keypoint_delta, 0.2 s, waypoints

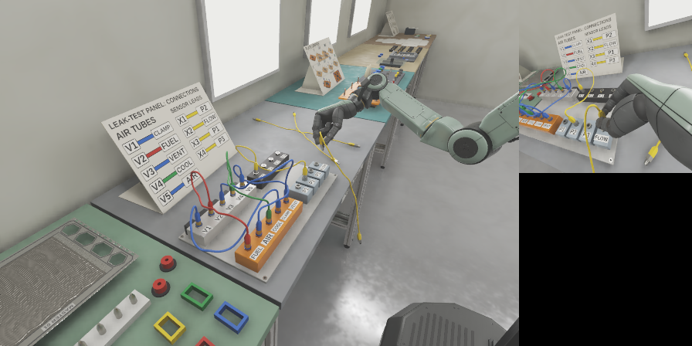R 202 435 861, -33 64 -70, -85 12 51, 0, tips 22 42 148, 22 67 150, 9 54 75, -14 52 67. Base. Camera 1410, -1 55 84, 100 2 0

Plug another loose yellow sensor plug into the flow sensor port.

R485517485508496494509499494t504525490i505476489m500500501r500500500 B500500500
